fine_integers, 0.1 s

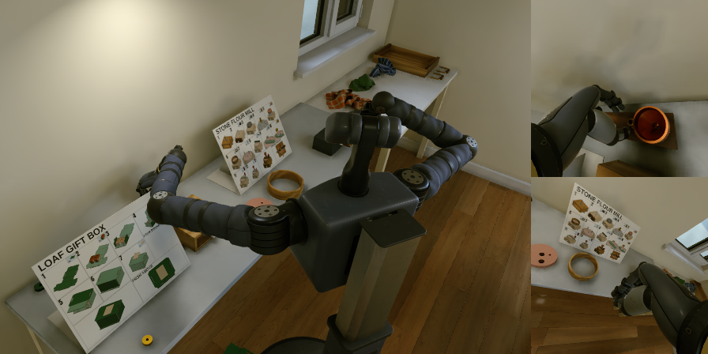R 456 -285 1137, 0 0 -100, 99 17 0, 0, tips 13 39 123, 22 48 125, 4 49 125, -12 51 122, -27 53 110. L 668 405 892, 0 0 -100, -49 -87 0, 35, tips 15 -22 124, 24 -72 125, 6 -72 125, -10 -40 66, -21 -39 59. Base. Camera -595 595 1954, 70 -37 -61, -42 -91 7
45565,-28532,113681,20208,24022,51,0,1336,3915,12311,2162,4794,12481,448,4949,12464,-1241,5096,12189,-2742,5337,10952,66795,40549,89211,-30372,7956,-9,3462,1505,-2213,12440,2355,-7151,12518,643,-7198,12536,-1001,-4009,6648,-2093,-3897,5948,0,0,0

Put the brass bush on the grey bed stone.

45574,-28542,113677,20205,24021,51,0,1353,4137,12237,2135,5022,12489,402,4862,12444,-1242,5143,12189,-2739,5413,10950,66801,40553,88812,-30371,7954,-12,3498,1507,-2173,12486,2353,-7162,12515,640,-7211,12580,-1006,-4015,6664,-2051,-3883,5931,2,0,2
